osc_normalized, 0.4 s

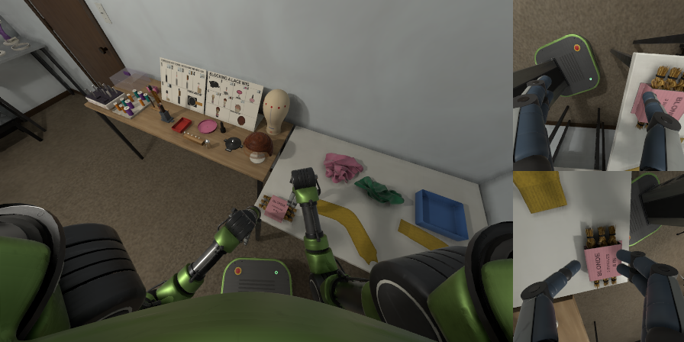R 432 -162 894, -16 8 -98, -89 42 18, 52, tips 0 -35 146, 12 34 146, -12 34 147. L 306 32 861, -3 1 -100, 90 -43 -3, 126, tips 0 75 145, 12 -74 146, -12 -74 147. Base. Camera 101 3 1644, 54 2 -84, 4 -100 0

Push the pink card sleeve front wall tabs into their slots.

done
